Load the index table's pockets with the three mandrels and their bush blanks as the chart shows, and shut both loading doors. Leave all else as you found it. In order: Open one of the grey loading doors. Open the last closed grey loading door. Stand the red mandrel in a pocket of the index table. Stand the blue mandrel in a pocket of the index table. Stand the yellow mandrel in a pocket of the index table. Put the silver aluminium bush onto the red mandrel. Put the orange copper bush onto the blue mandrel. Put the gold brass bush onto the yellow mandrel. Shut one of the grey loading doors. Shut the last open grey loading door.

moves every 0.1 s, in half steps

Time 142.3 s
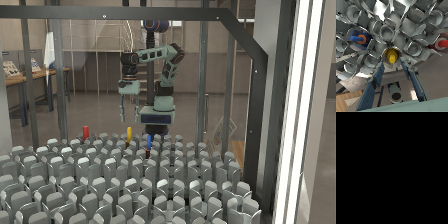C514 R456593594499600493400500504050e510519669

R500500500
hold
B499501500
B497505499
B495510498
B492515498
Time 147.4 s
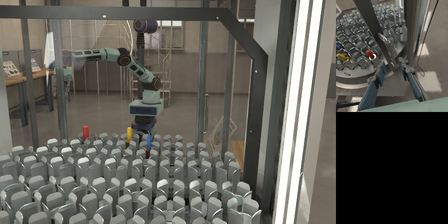C514 R358575636512565425401500484040e428527731

R506532426
R509530429
R509520449
R506512468
R501504485
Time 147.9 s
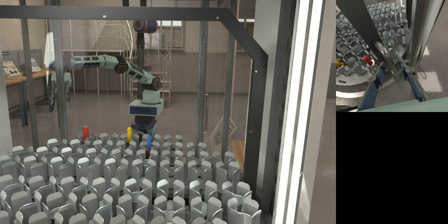C514 R360581622512566426401500484040e423539725

hold
R499502497
R501500498500498500469
hold
hold
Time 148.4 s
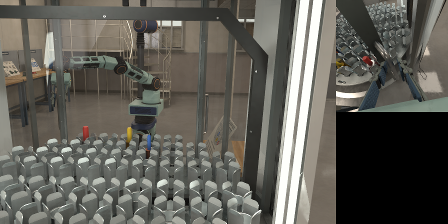C514 R360581621512566426401500484026e422540725

hold
hold
hold
hold
R500500500500502500495
R500500500500502500504
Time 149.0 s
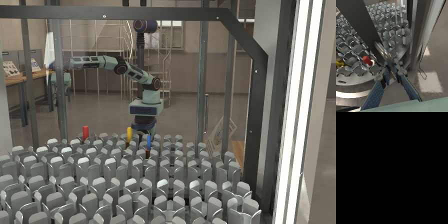C514 R360581621512566426401500484013e423540725

hold
hold
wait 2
R518500513499504502500
R541498526501510503500
R570498544504514502500
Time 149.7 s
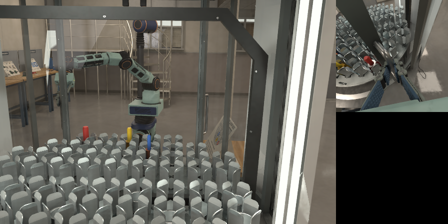C514 R365581624508565425401500489013e431532725

R586498551504516502500
R597498552506516501500
R600498551506516501500
R602498546506514501500
R601498543504514500500
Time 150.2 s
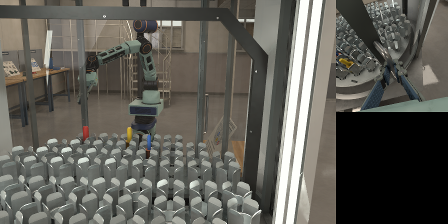C514 R387581636495567426400499506013e461509735

R605500540505514498500
R607500537505516498500
R609500531505516498500
R609500527504514500500
R609500522504514497500
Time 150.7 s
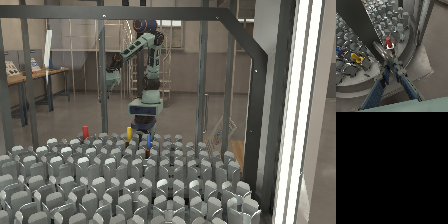C514 R413581646482569430403499524013e479496755

R611500519504514497500
R606502514504514497500e568498539
R604502509504512497500
R594502507503510499500
R582502503501510498500
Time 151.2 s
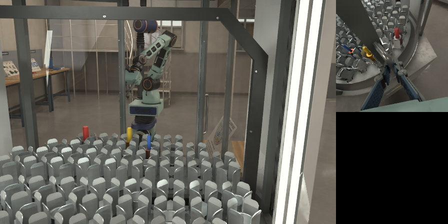C514 R442581650472571435408499539013e501498765

R559502501501508498500
R539502501501504498500
R527500499501502498500
R522500499
R522500499500500500500
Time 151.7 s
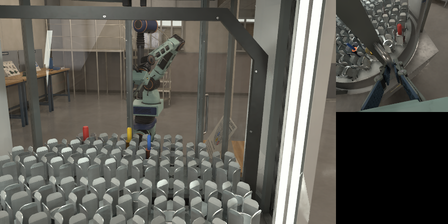C514 R450581651470572437410500543013e515504766

R518500500500502500500
R512500499
hold
hold
R509500500500500500521
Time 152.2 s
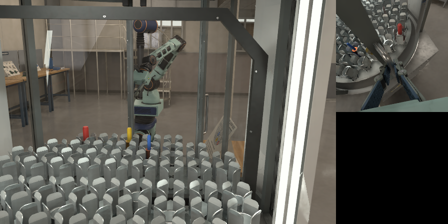C514 R451581651469572438410499544013e517505766

hold
hold
hold
R498500499
hold
hold
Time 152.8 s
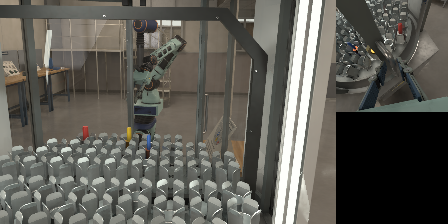C514 R453581650469572438410499544034e518506766

hold
R513486533
R529474565
R545468578
R555470570497502501505
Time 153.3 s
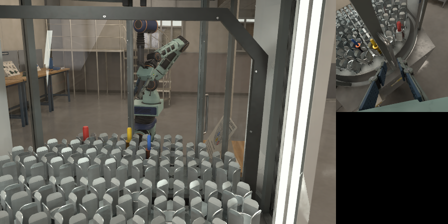C514 R459576664469571437410500544034e523506779

R575476546494504504500
R595480524491508505500e588578561
R604484509489510506500e588594548
R607486502489508506500
R606488495490506507500
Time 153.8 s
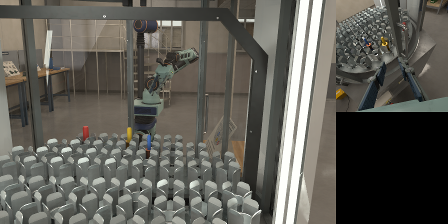C514 R485571669462563432413500550039e545527796

R604490485491504505500
R604494476494500504500
R603496469495496502504
R599498463497492501500
R598498455497490501500
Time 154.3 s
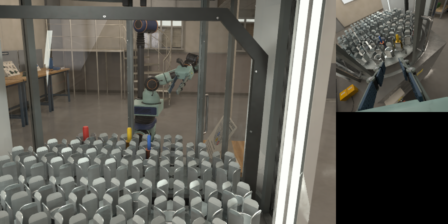C514 R511569663460558429413500549043e554545797

R594500451498490499497
R593502448500488500500
R591504443500486500500
R590508440501486498500
R586510439501484498500
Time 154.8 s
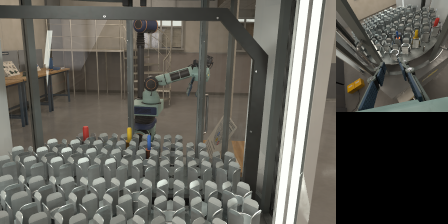C514 R538571647468559426408499539040e556550786

R583512435501484498504
R579514431501482498500
R567518428502484496500
R539520430501488498500
R507522433
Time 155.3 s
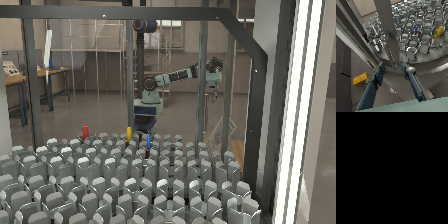C514 R555576629477560424404499529044e554552768

R488524432499496497500
R481526432
R483520448
R490512469498498499500
R497502488
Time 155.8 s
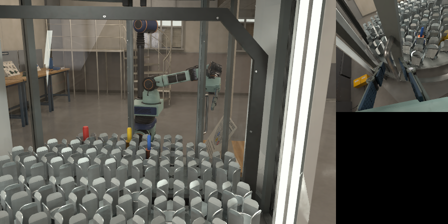C514 R552581616478560423404500528044e549555755

R498500495
hold
hold
R500498500
R500498500500500500465
hold
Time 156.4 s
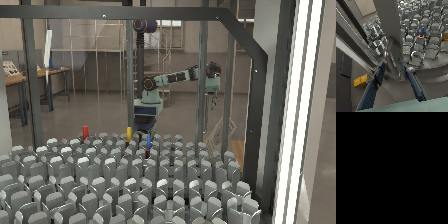C514 R551581615478560423404500527041e549555754

hold
hold
hold
hold
hold
R500500500500500500495
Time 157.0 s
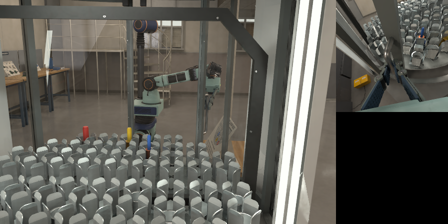C514 R551581615478560423404500527013e549555754

R500500500500500500504
hold
hold
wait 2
R482500514
R460500530503500499500
